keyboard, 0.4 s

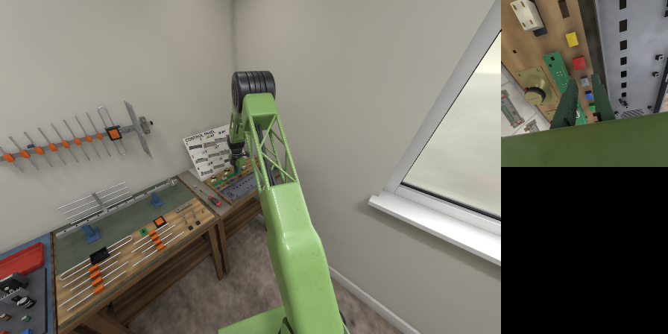R -86 671 899, 1 100 0, 72 -1 -70, 24. Base. Camera 701, 0 56 83, 100 0 0

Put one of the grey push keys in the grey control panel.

> a6 f6 s2
